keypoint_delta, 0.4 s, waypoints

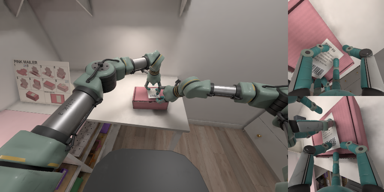R 98 417 461, -45 71 54, 39 71 -59, 26, tips 0 -21 146, 19 10 147, -18 10 147. L 65 418 564, 3 95 30, 13 -30 94, 41, tips 0 28 147, 25 -14 146, -25 -14 146. Base. Camera 517, 0 67 75, 100 0 0

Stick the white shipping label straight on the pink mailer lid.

R493500500498497503501504498t500501500i500500500m500500500 L500507500503498505501501495t500500500i503500502m496494502 B500500500
